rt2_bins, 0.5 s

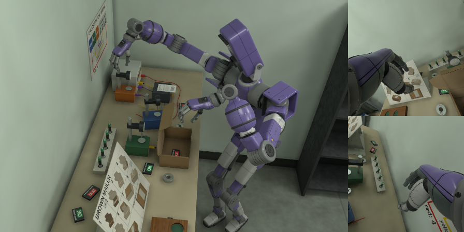R 483 -519 363, 0 0 -100, 99 10 0, 48, tips 15 16 124, 21 78 126, 4 78 126, -13 78 122. L 485 38 379, 33 -18 -93, -82 44 -37, 40, tips 15 -19 125, 21 -74 125, 4 -74 125, -12 -75 121. Base. Camera 1360 1007 1425, -50 -60 -62, -80 60 5

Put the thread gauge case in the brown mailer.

0 128 128 128 128 128 128 129 128 128 128 128 128 128 128 128 128 128 128 128 128 128 128 128 128 128 149 128 128 128 128 128 128 128 128 128 128 128 128 222 194 151
